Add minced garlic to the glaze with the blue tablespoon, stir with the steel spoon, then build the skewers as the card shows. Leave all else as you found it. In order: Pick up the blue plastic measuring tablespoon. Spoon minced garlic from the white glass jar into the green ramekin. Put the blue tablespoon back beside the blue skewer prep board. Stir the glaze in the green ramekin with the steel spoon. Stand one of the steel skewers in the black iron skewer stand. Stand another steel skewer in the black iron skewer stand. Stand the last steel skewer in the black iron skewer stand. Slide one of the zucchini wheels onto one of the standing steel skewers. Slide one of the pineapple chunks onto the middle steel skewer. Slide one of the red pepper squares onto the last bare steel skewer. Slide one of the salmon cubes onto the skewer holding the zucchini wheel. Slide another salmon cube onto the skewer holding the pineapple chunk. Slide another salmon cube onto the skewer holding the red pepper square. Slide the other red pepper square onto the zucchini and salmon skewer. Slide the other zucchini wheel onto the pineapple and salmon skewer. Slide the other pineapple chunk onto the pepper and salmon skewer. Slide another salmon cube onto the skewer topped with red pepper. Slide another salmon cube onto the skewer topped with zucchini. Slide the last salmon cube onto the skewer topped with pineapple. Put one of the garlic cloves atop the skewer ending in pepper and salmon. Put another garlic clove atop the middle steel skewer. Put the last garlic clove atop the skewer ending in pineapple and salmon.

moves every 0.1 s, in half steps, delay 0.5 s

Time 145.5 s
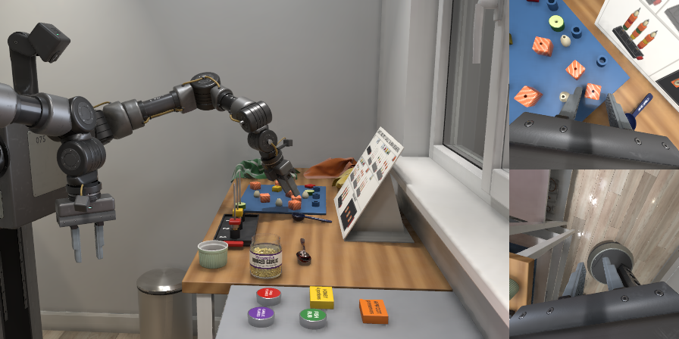C513 R413612516500600500411500455032e378523469 L532619675546585527551500414044e463538697

hold
L498498499501502498483
hold
L500500500500500500500
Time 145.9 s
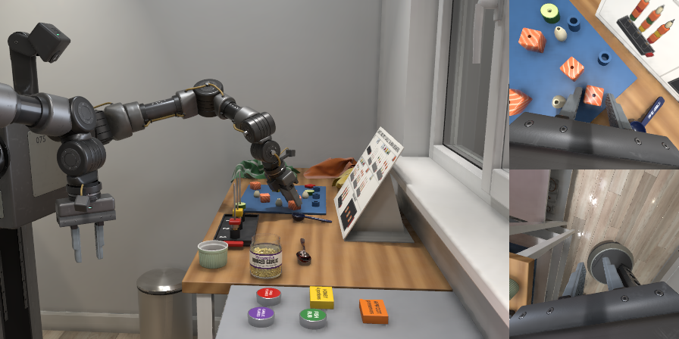C513 R413612516500600500411500455032e378523469 L535629676545585527551500414044e465546697

hold
L498494499
L492468494500504500495
L483438486500508500500
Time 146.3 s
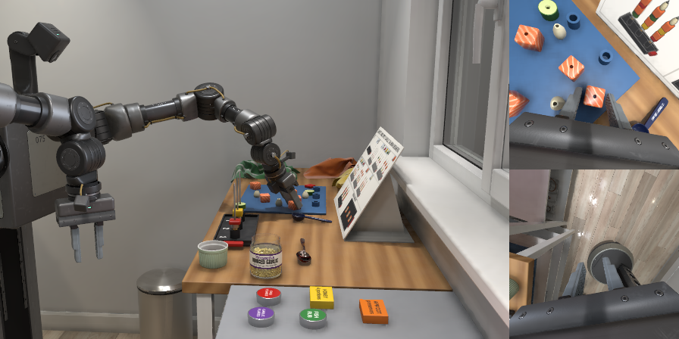C513 R413612516500600500411500455032e378523469 L535629676546585527550500413034e464546698

L462422471500516500500
L441422456500522500500
L433426446500526500500
L431428445500528500500e471438512
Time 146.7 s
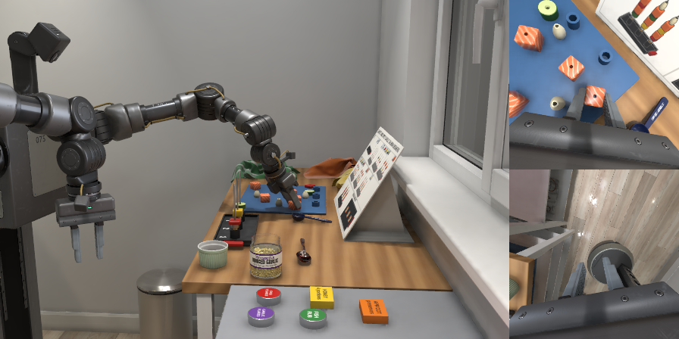C513 R413612516500600500411500455032e378523469 L534629676546585527550500414031e464544698

L430428444500528503500e466428506
L430426444500528503500e466432503
L428426442500528503500e463428498
L428428442500530500500e461430496
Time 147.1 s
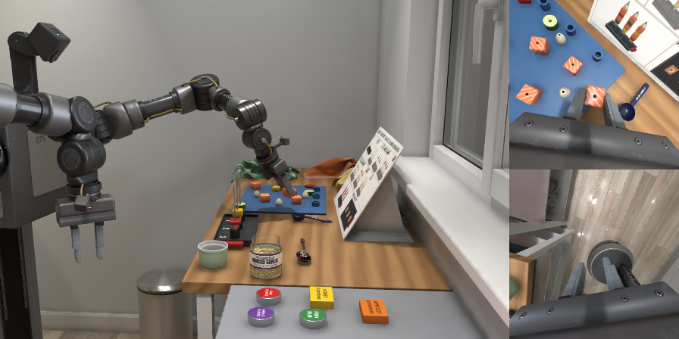C513 R413612516500600500411500455032e378523469 L526613670550584521539500408031e459535703

L424434441500530500500e464440496
L424446441500528503500
L430468447500526503500
L444490455500520503500
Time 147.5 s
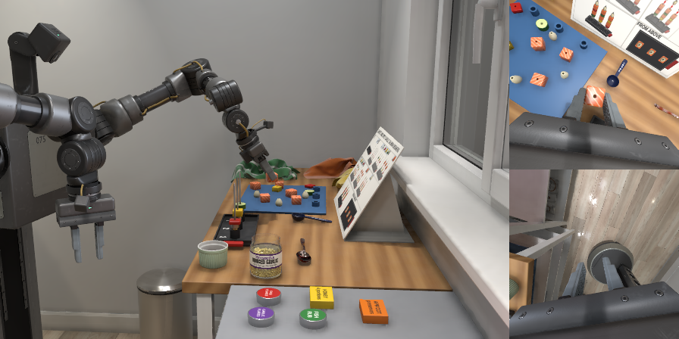C513 R413612516500600500411500455032e378523469 L512598658553584510520500402031e452520704

L468502473499512502500
hold
L498502499
hold
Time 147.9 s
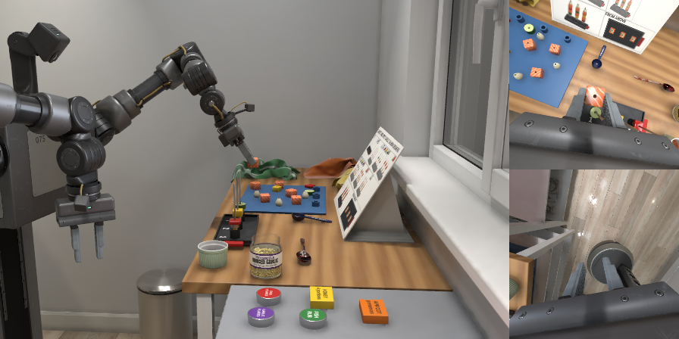C513 R413612516500600500411500455032e378523469 L496585646554584500499500400031e446510703

hold
hold
L498500499
L498500499
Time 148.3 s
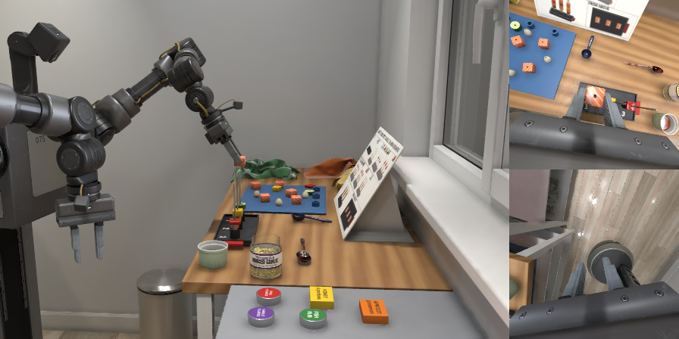C513 R413612516500600500411500455032e378523469 L490585642553585496492500400031e446510702

hold
hold
L498510499
L500520500
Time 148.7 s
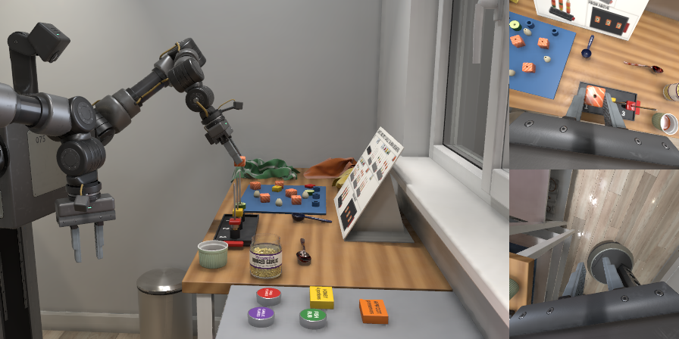C513 R413612516500600500411500455032e378523469 L490585642553585495492500400031e446510702

L499528502
L502530501
L500538500
L500550500e517520489
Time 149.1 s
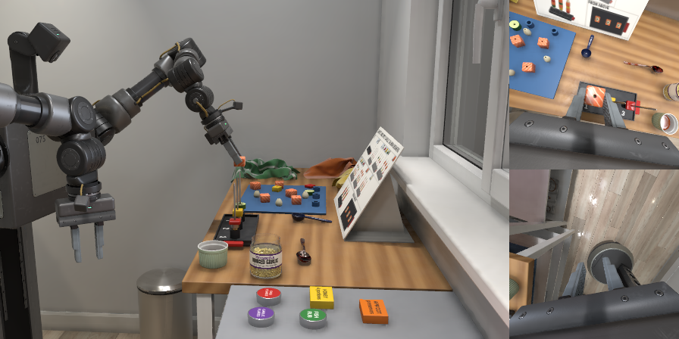C513 R413612516500600500411500455032e378523469 L490585642553585495492500400031e446510702

L500564500
L500574500
L499576502
L499570502
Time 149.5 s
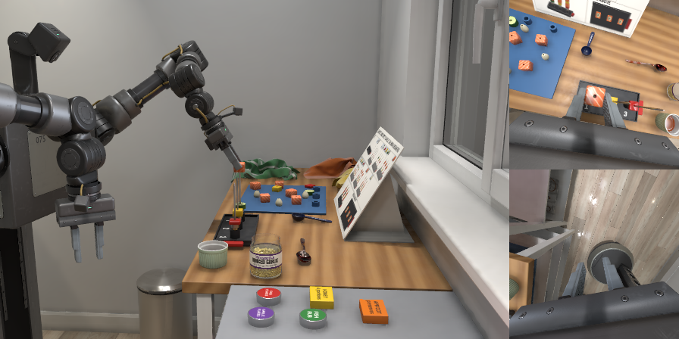C513 R413612516500600500411500455032e378523469 L490591642553585496492500400031e449513701

L500548500
L498530499
L498512499
hold
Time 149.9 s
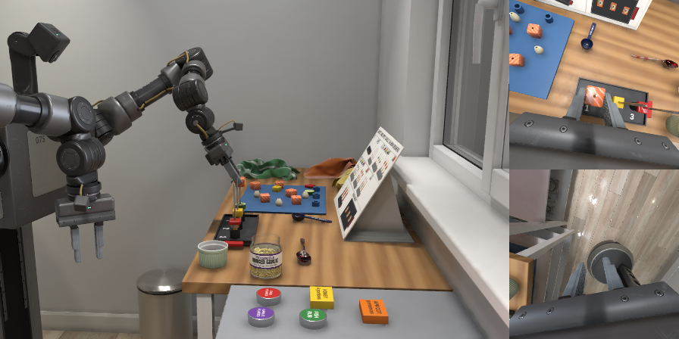C513 R413612516500600500411500455032e378523469 L490605642553585496492500400031e455521698

hold
hold
hold
L500500500500500500514
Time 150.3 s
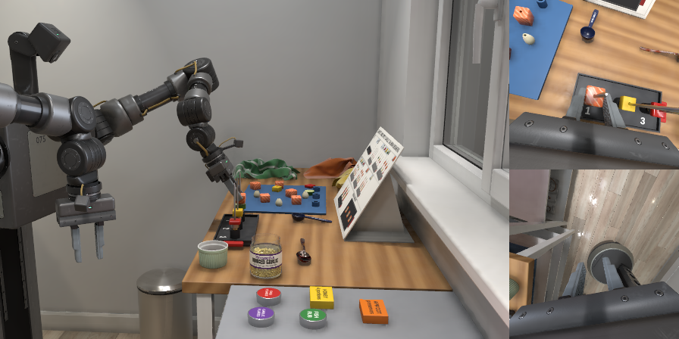C513 R413612516500600500411500455032e378523469 L490614642553585496492500400031e458526697

hold
hold
hold
L500494500
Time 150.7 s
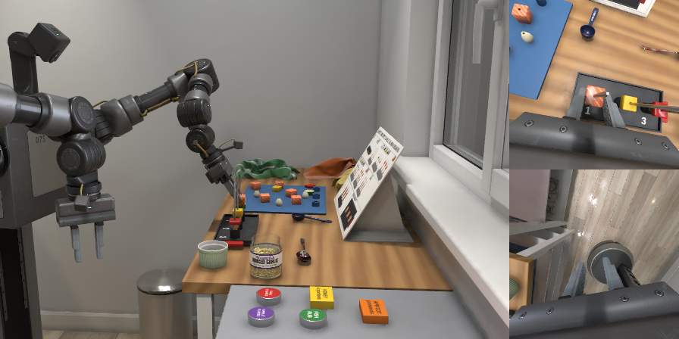C513 R413612516500600500411500455032e378523469 L490615642553585495492500400031e458526697

L500466500
L499432502e471452507
L499406502
L499394502
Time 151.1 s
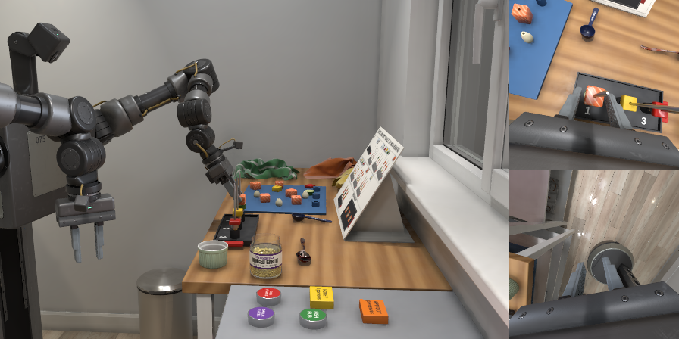C513 R413612516500600500411500455032e378523469 L490615642553585495492500400045e458526697

L504398517500498500500
L510418537500496500500
L519464568502492501500
L526512590502490501500e479528569
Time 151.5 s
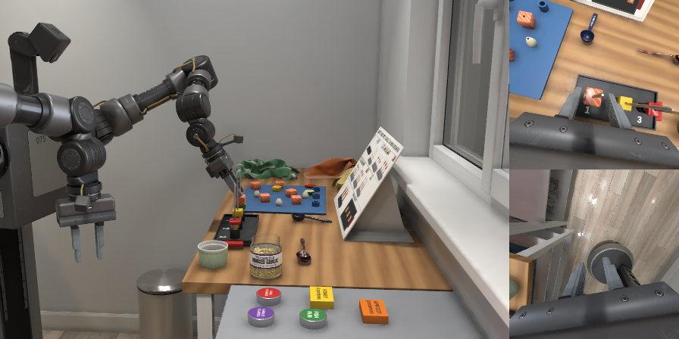C513 R413612516500600500411500455032e378523469 L490606642553585495492500400045e453518699

L530542601500488500500e484548575
L529550600500490500500e484558575
L526552597501490498500e483562570
L524554599501488498500e478562567
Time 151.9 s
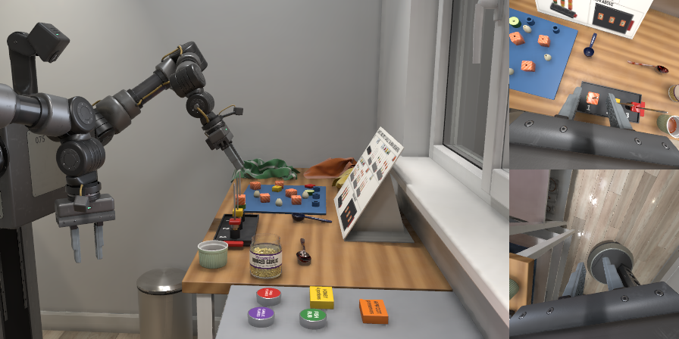C513 R413612516500600500411500455032e378523469 L491587647553585496494499400045e445513708

L526552597501488498500
L526552597500488500500
L527554596500488500500
L526558587500490500500
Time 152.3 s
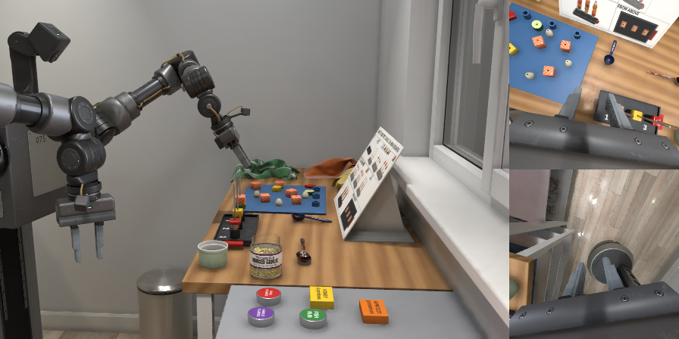C513 R413612516500600500411500455032e378523469 L497595667553585500501500400045e442524724

L524560562501494498500
L520556535501496498500e497546516
L513536513e505536507
Le503516503
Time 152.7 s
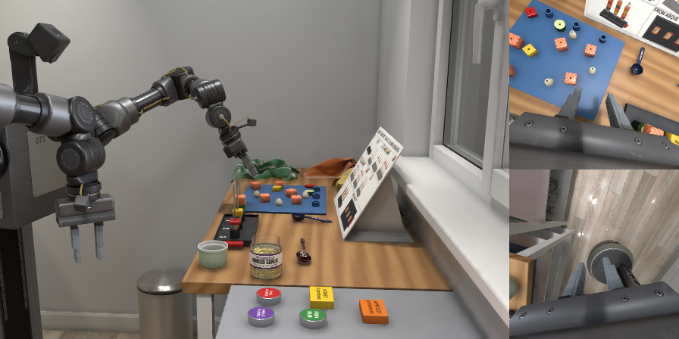C513 R413612516500600500411500455032e378523469 L503606687553585505510500400045e436537736

L498500499
hold
hold
hold
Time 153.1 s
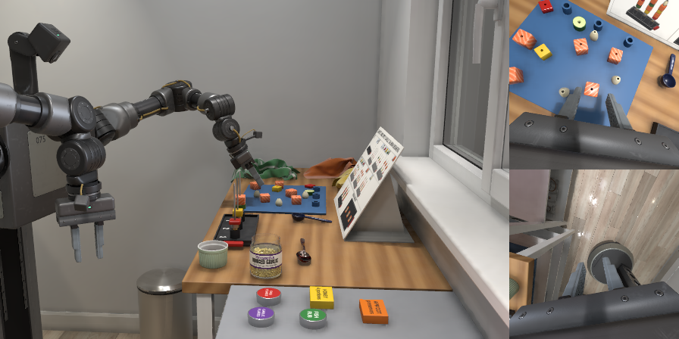C513 R413612516500600500411500455032e378523469 L507618699552585508514500401045e435547740

L508524499
L514546502e512526495
L516556503
L513546503
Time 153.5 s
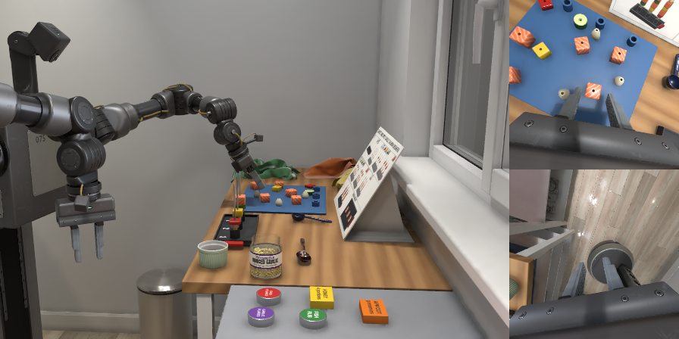C513 R413612516500600500411500455032e378523469 L507618699553585508514500401045e435547740

L507526501
hold
hold
L500498500500500500482
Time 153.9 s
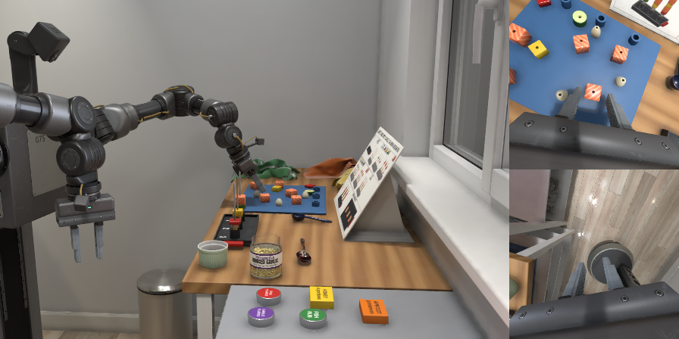C513 R413612516500600500411500455032e378523469 L509623699552585508514501401045e436549740

hold
hold
hold
L498496499
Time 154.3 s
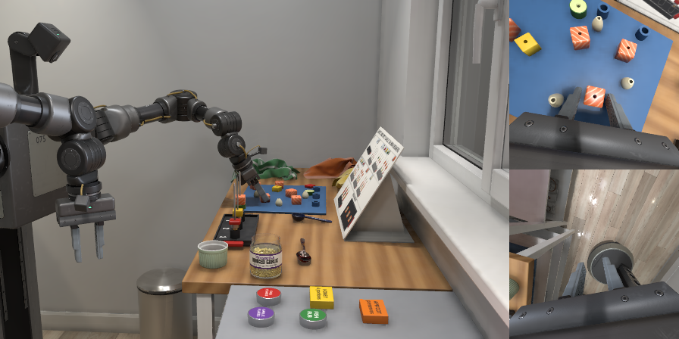C513 R413612516500600500411500455032e378523469 L511629699553585508514500401045e437552739

L496470489500500500495
L493444474500502500500
L484434445500504500500
L477438418500506500500
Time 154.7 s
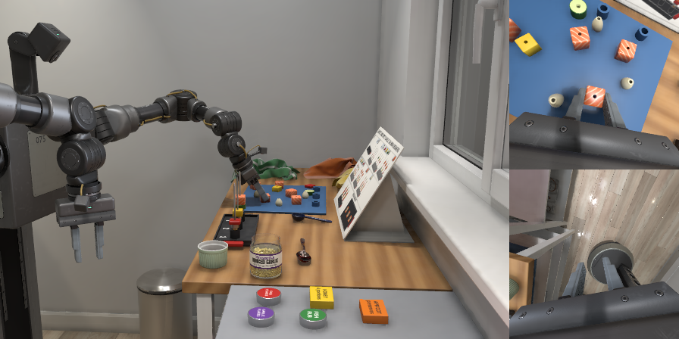C513 R413612516500600500411500455032e378523469 L511629699552585508514500401031e437552739

L476440407500508500500
L477440405500508500500
L482438406500508500500e531426435
L485436409500508503500e526416428
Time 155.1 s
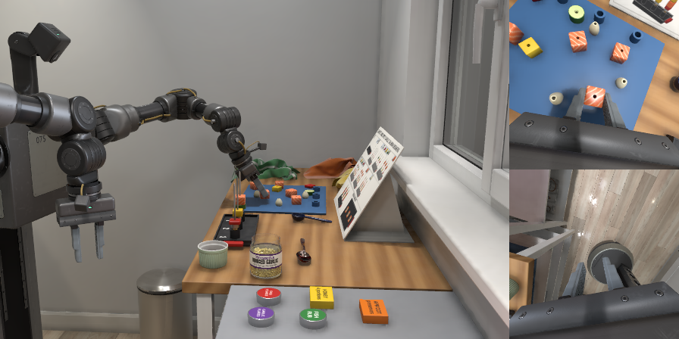C513 R413612516500600500411500455032e378523470 L510622696553585507513500401031e439548737

L489434410500508503500e517412423
L490434406500506500500e516420422
L492436404500508500500e514432421
L492444404500508500500e507436420
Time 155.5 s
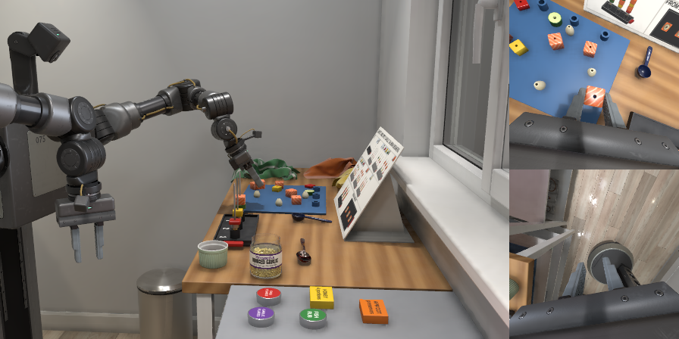C513 R413612516500600500411500455032e378523470 L505609677554584504508500400031e446537726

L486450402500508500500e501434415
L477458400500508500500e498442415
L460470401500510500500e500456422
L448484409500508500500e499466426
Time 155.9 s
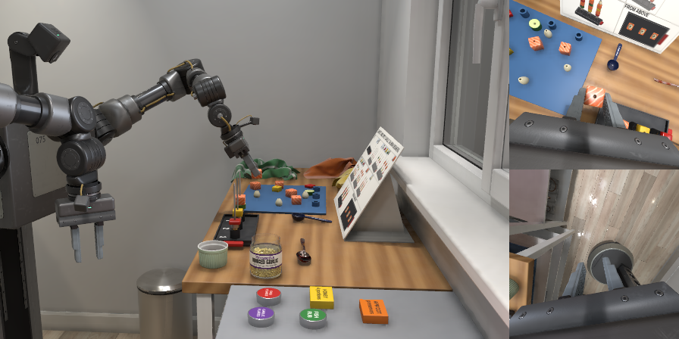C513 R413612516500600500411500455032e378523470 L503596658553585502503500400031e449521710

L449494426499508502500e499474436
L457500446
L475502471
L489502491500502500500
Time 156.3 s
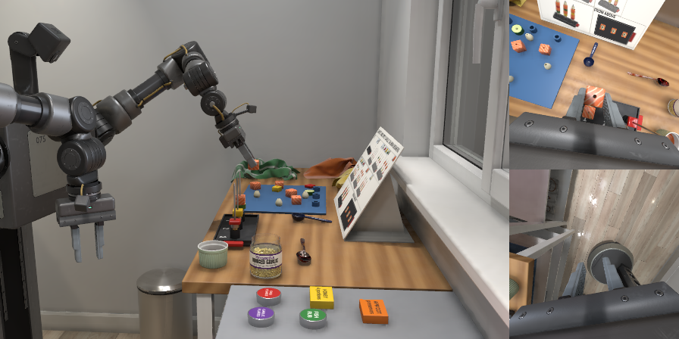C513 R413612516500600500411500455032e378523470 L499586638553585499497500400031e449509693

L500500500
hold
L500502500
L500510500
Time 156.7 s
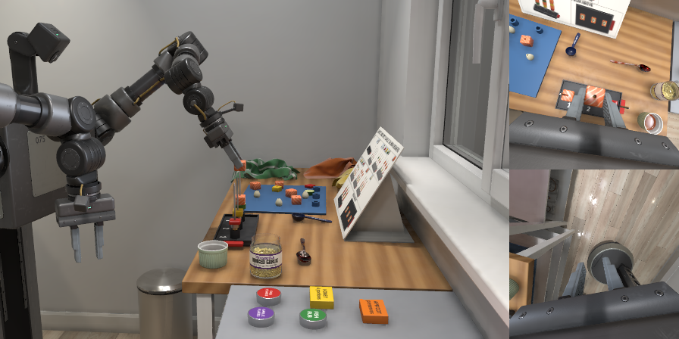C513 R413612516500600500411500455032e378523470 L489585623553585496493500400031e449505682

L500520500
L502526501
L502532501
L500548500
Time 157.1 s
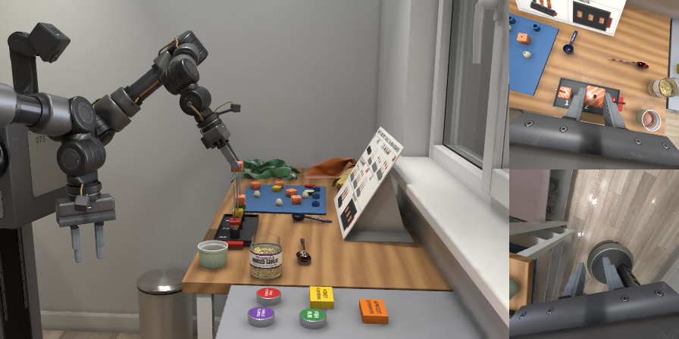C513 R413612516500600500411500455032e378523469 L489585623553585496492500400031e449505682

L500568500
L500586500
L500594500e535552474
L500576500
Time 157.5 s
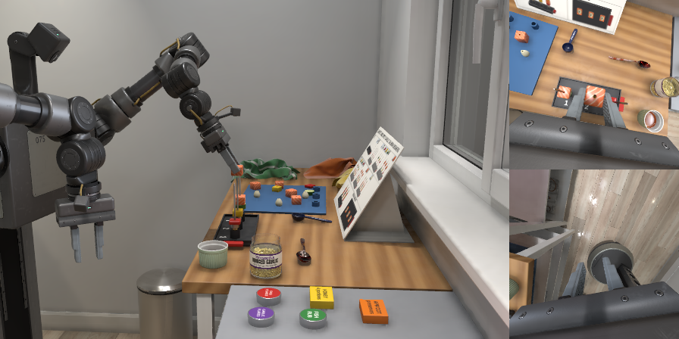C513 R413612516500600500411500455032e378523469 L489590623553585496492500400031e452508681

L499548502
L497522500
hold
hold
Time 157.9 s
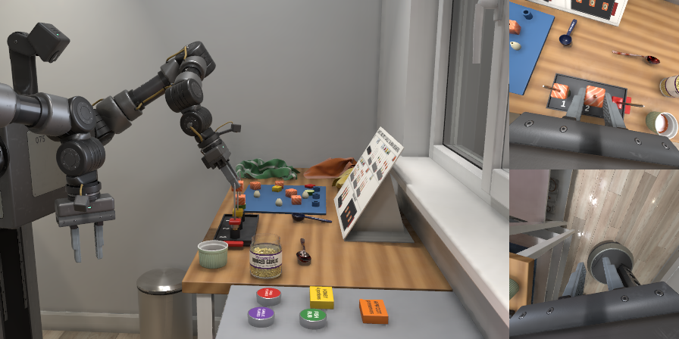C513 R413612516500600500411500455032e378523469 L489605623553585496492500400031e458517677

hold
L500500500500500500514
hold
hold
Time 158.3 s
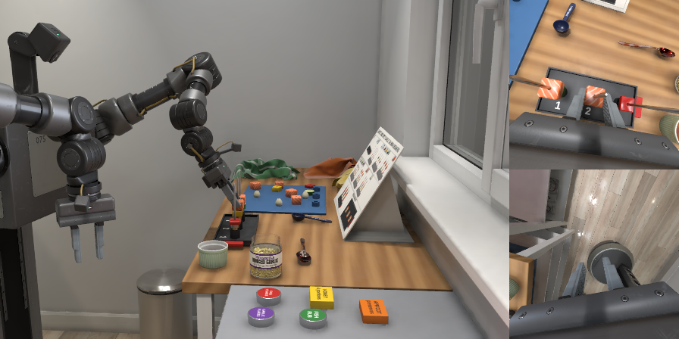C513 R413612516500600500411500455032e378523469 L489614623553585496492500400031e461521675

hold
hold
hold
hold
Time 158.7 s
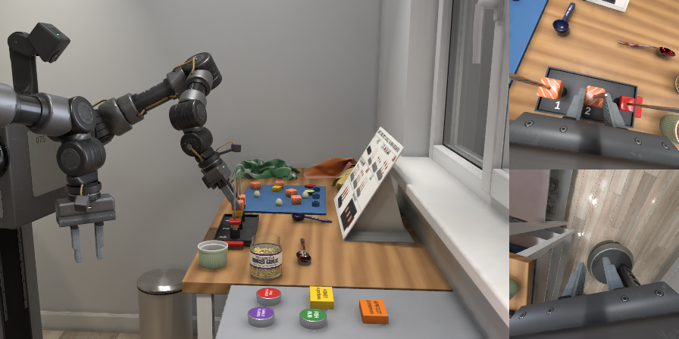C513 R413612516500600500411500455032e378523469 L489614623553585496492500400031e461521675

hold
L500494500
L500466500
L500434500
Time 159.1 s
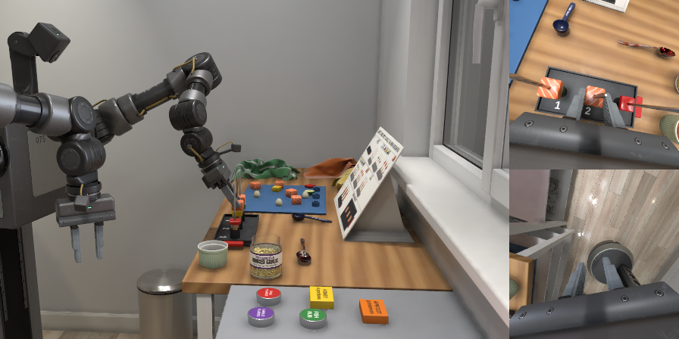C513 R413612516500600500411500455032e378523469 L489614623553585496492500400044e461521675

L499410502
L500400503e458440525
L511402517500498500500e458448538
L523418535e463466550
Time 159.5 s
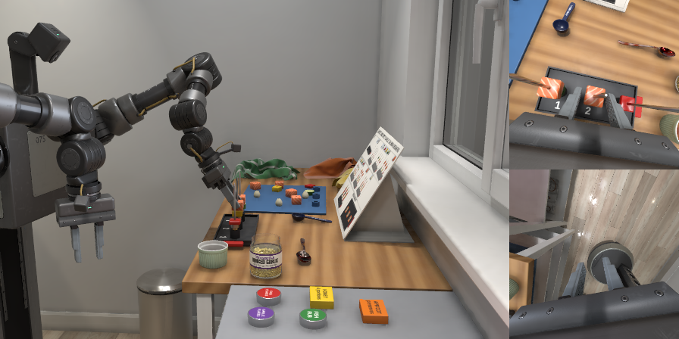C513 R413612516500600500411500455032e378523469 L489613623553585496492500400045e460520676

L538458561500496500500e480498567
L553496581500496500500e494524576
L558524590500496500500e503540578
L558536590500496500500e502546575
